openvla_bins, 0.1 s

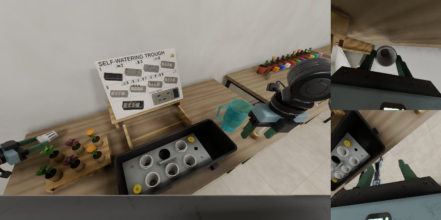R 303 82 399, 0 69 72, 100 0 0, 69. L -609 152 589, 39 -27 88, -90 -31 31, 56. Base. Head 0 46. Camera 1415, 0 -70 -72

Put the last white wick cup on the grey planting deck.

128 128 128 128 128 128 160 127 128 127 128 128 128 107 128 128 128 128 128
